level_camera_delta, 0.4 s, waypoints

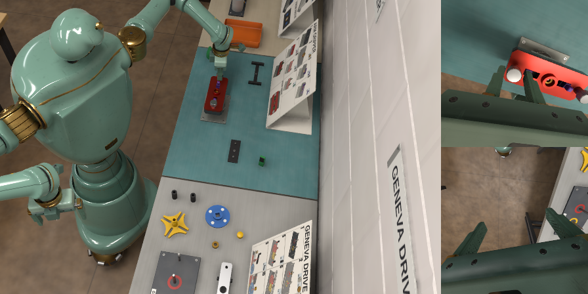R -410 1129 536, 0 100 0, 98 0 18, 110. L 48 1274 1275, 0 100 1, -3 1 -100, 35. Base. Camera 1407, 3 82 58, 100 -4 0

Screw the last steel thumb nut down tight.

R500500500500498500500 L500499500500393500500 B500500500
